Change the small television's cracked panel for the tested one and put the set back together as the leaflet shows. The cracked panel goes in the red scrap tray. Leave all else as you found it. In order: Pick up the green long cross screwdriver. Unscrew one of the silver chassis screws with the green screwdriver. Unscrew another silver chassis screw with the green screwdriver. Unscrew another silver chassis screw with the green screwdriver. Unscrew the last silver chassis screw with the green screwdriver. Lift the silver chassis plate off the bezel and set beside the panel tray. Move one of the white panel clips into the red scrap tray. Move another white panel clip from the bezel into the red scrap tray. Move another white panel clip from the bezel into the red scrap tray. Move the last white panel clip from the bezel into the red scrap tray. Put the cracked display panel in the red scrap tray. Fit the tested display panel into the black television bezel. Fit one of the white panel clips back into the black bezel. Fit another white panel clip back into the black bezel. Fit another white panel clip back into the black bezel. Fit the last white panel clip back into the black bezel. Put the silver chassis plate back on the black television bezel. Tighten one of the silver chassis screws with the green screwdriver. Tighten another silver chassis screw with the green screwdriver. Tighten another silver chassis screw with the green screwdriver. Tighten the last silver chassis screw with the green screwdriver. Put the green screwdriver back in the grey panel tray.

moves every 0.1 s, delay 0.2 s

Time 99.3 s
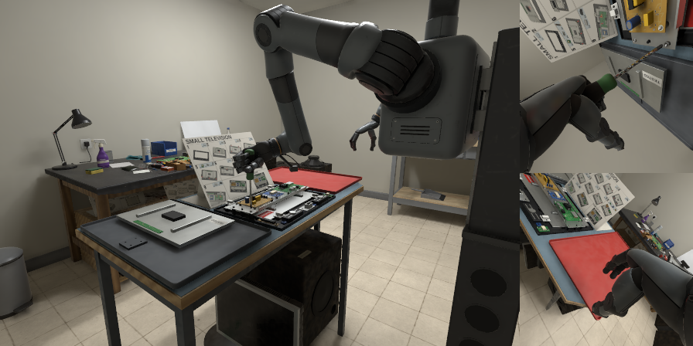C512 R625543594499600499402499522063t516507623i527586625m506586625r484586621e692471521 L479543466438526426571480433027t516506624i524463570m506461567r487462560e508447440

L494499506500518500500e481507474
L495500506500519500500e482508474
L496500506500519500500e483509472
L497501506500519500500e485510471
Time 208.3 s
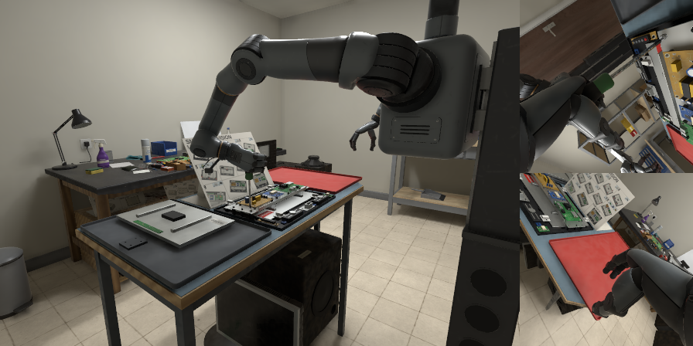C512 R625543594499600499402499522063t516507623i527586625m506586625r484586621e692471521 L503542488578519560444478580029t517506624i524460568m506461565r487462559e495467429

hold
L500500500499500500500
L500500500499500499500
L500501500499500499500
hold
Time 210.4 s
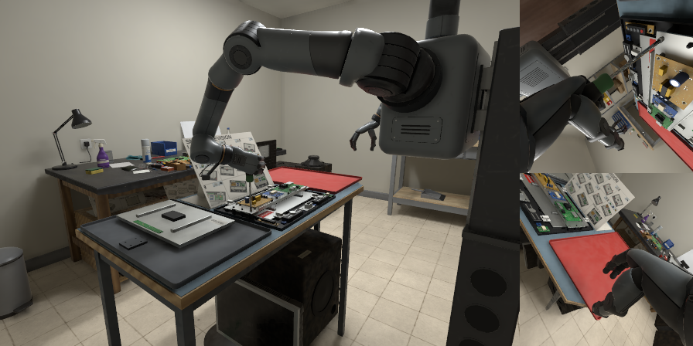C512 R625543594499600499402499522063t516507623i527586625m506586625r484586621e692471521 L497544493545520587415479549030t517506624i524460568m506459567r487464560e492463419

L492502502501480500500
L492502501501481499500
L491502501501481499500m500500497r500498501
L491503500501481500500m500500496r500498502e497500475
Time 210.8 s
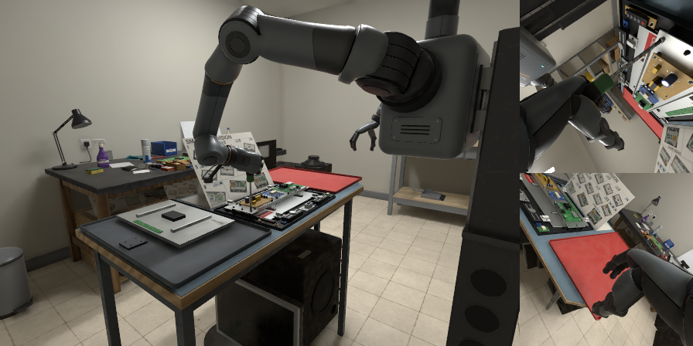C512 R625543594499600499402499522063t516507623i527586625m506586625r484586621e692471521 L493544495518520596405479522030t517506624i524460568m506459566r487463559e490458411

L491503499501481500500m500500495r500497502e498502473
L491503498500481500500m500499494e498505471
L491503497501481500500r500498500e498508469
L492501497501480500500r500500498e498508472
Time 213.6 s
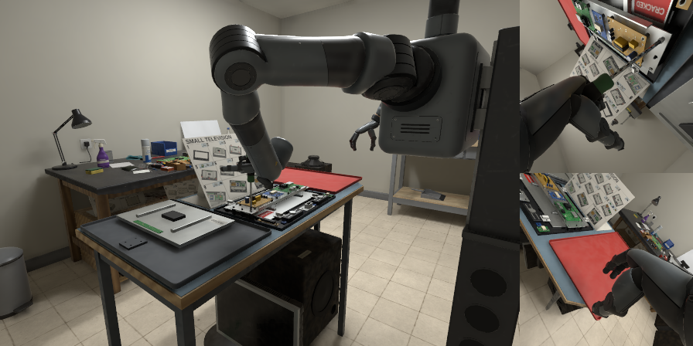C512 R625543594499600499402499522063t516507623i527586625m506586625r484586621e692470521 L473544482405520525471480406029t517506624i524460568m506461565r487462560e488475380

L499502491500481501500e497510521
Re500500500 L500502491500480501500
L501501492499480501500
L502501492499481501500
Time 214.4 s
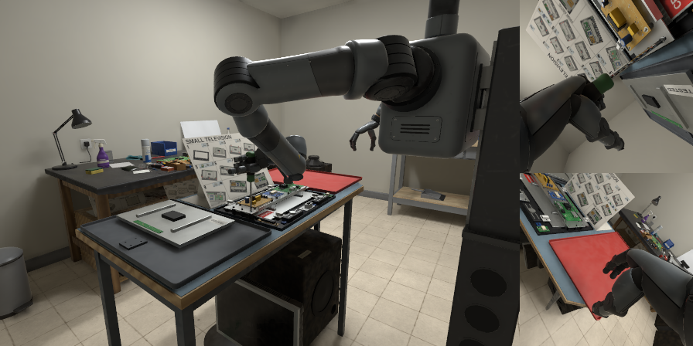C512 R625543594499600499402499522063t516507623i527586625m506586625r484586621e692470521 L473544473407520469527480406029t517506624i524460568m506461565r487462560e487485396

L505501492499481501500
L504501494499483500500e504510518
L503502497500486500500e502492524
L503502497500487500500e502463538
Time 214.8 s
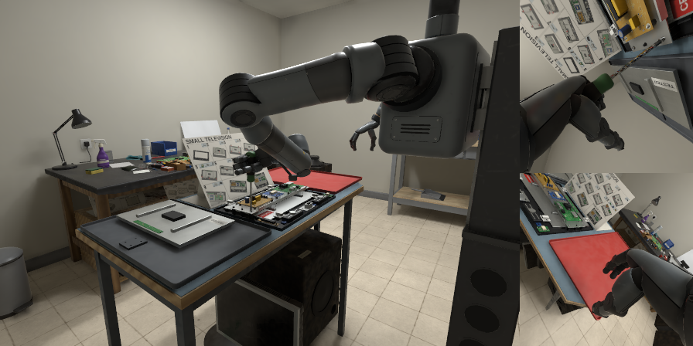C512 R625543594499600499402499522063t516507623i527586625m506586625r484586621e692470521 L475544469419520444552480417029t517506624i524460568m506461565r487462559e488492403

L504501495499484500500e507450548
L504501494499481501500m500498499r500501500e513457545
Re501501499 L506501495499480501500m500497499r500502500e515470539
L507501495500480500500m500496499r500503500e515480531
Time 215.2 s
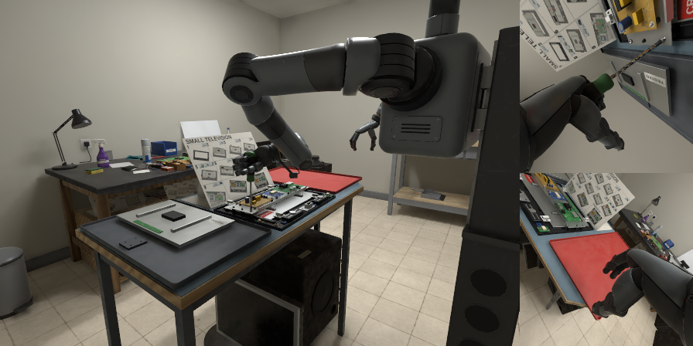C512 R625543594499600499402499522063t516507623i527586625m506586625r484586621e692470521 L477544466433520428569479430029t517506624i524460568m506461565r487462559e490479418

L507501495500481500500e514486525
L506502496500481500500r500501499e514490523
L507502498500480500500m500498496r500499498e514493522
L508502499500480500500e513496520
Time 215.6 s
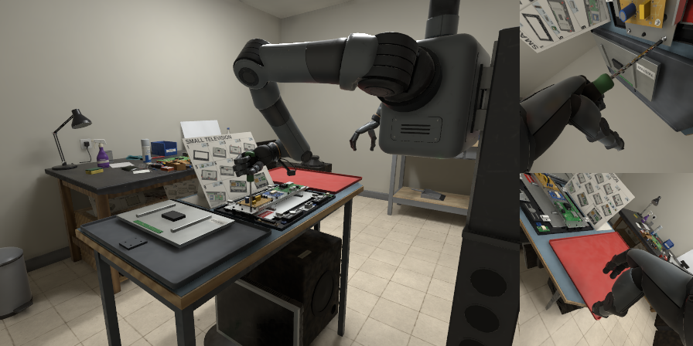C512 R625543594499600499402499522063t516507623i527586625m506586625r484586621e692470521 L481544463456519412586480453030t517506624i524460568m506459567r487464560e496469431

L508502499500481500500e513497518
L508502498500481500500e512498516
L508502498500481499500m500500497r500498501e512499515
L508503500499481499500m500500496r500497502e513500515
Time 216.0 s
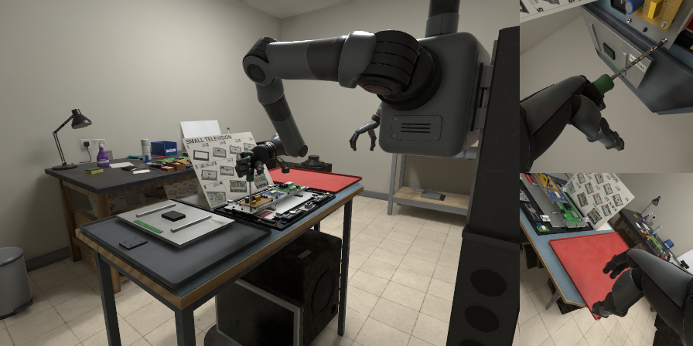C512 R625543594499600499402499522063t516507623i527586625m506586625r484586621e692470521 L486544462483520403596480479030t516506624i524460568m506460566r487464559e501466440

L508502501499481500500m500500495r500496502e513502515
L509502501500481500500m500499494r500496501e512502514
L508502502500481500500e513502513
L508501502499481500500r500499498e514503514
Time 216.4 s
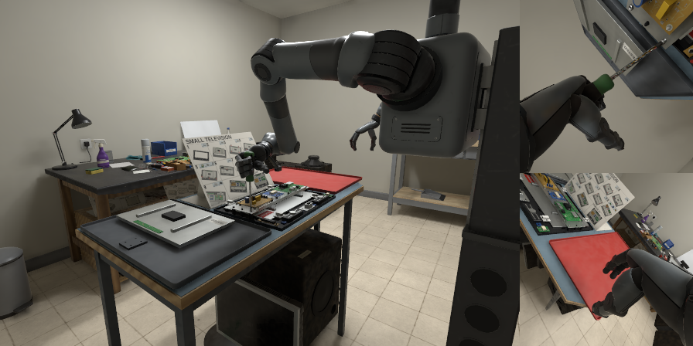C512 R625543594499600499402499522063t516507623i527586625m506586625r484586621e692470521 L491544462511520403598480507029t517506624i524460568m506460566r487461561e506466446

L508501502499481499500e513504513
L507501503500481499500e514504513
L507501503500482500500e514505513
L507501503500483500500e514505512
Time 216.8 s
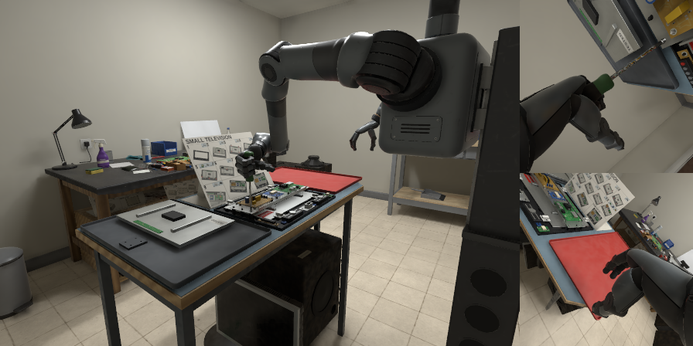C512 R625543594499600499402499522063t516507623i527586625m506586625r484586621e692470521 L495544463538519410592480535029t517506624i524460568m506461565r487461560e512466451

L505501502500487500500e512505510
L503501502500491500500e509505507
Le505504505
L500501500
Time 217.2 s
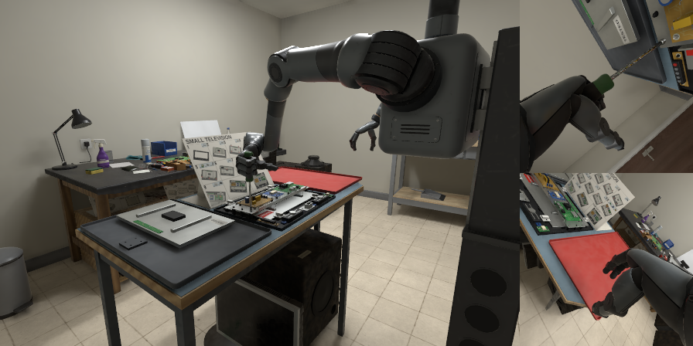C512 R625543594499600499402499522063t516507623i527586625m506586625r484586621e692470521 L498544465557520421582480554029t517506624i524460568m506461565r487461560e517468456

hold
hold
L500500500
L500499499
L500497499
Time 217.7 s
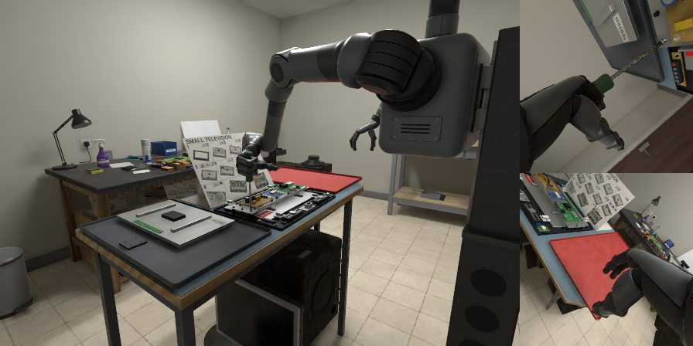C512 R625543594499600499402499522063t516507623i527586625m506586625r484586621e692470521 L499544465559520422581480556029t517506624i524460568m506461565r487461560e519468457

L500495499
L499495499500503500500
L497496498500507500500e497494497
L495497497500512500500e496492496
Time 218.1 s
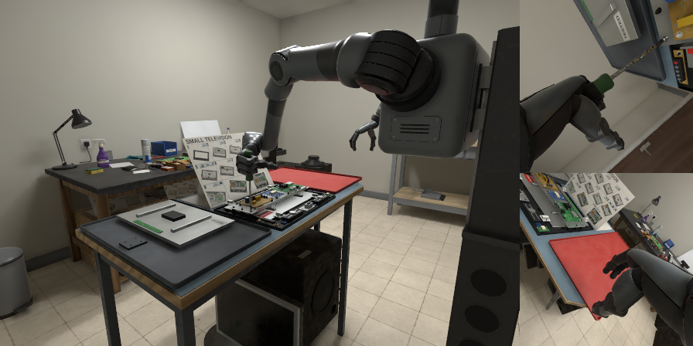C512 R625543594499600499402499522063t516507623i527586625m506586625r484586621e692470521 L499543465559520421581480555029t517506624i524460568m506461565r487461560e519467456

L493498497500517500500
L492499498500519500500
L493500498500519500500
L493499498500519500500
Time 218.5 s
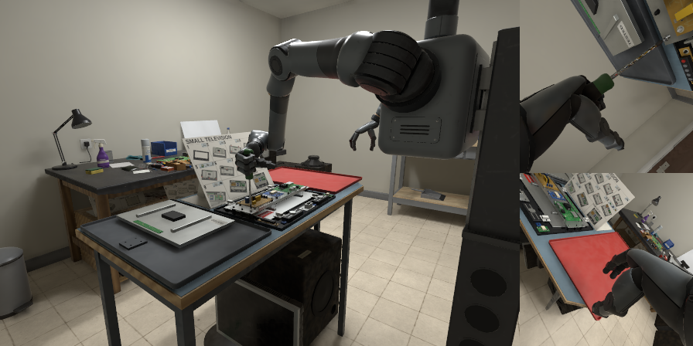C512 R625543594499600499402499522063t516507623i527586625m506586625r484586621e692471521 L496542463541519411590480538029t517506624i524460568m506461565r487461560e518463455

L492499498500519500500
L492499498501519500500
L492500498501519500500
L492500499500518500500
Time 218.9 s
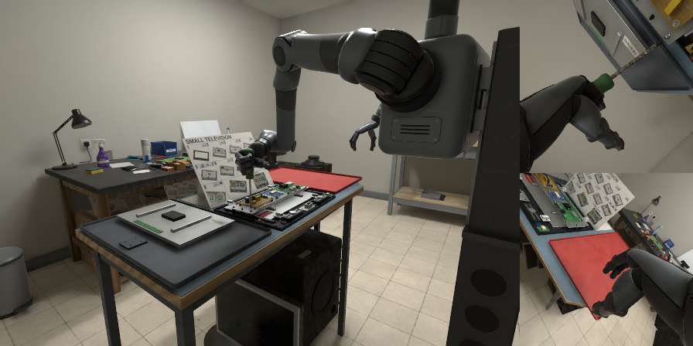C512 R625543594499600499402499522063t516507623i527586625m506586625r484586621e692471521 L491542462514519403597480510029t517506624i524460568m506461565r487461560e521457456

L492499500500519500500e498488495
L492499501501519500500e497488494
L493500502501519500500e494491493
L493500503500519500500e491493491
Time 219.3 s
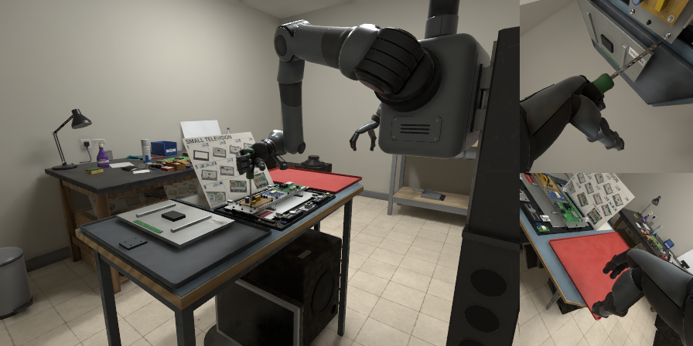C512 R625543594499600499402499522063t516507623i527586625m506586625r484586621e692470521 L486542462486519403596479482029t517506624i524460568m506461565r487461560e522452454

L492500503500519500500e489494489
L492500503501518500500e489495488
L493500504501518500500e487496487
L494500504500519500500e483498485
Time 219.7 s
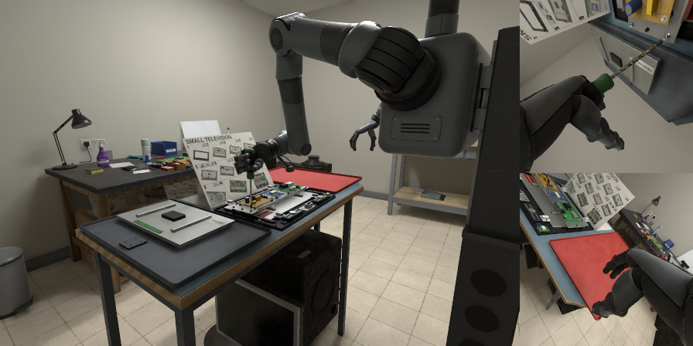C512 R625543594499600499402499522063t516507623i527586625m506586625r484586621e692470521 L482542463459519411587479456029t517506624i524460568m506461565r487461560e518448451

L494500504500519500500e482500483
L494500505500519500500e485499484
L494500505500519500500e485500483
L495500506500519500500e482503480
